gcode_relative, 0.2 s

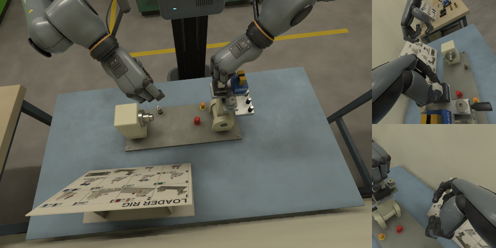R 595 -152 347, -13 35 -93, 94 34 0, 17, tips 17 23 107, 26 69 109, 6 44 75, -13 40 66. L 553 35 318, -8 -6 -100, -38 92 -2, 3, tips 17 -32 123, 24 -58 125, 6 -45 63, -14 -43 56. Base. Camera 882 -75 752, -40 -1 -92, 10 99 -5

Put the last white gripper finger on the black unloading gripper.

T1 G91 G1 X0.0 Y0.0 Z0.0 A0.0 B0.0 C0.0 S16.5
T2 G91 G1 X0.0 Y0.3 Z-1.3 A0.0 B0.0 C0.0 S0.0
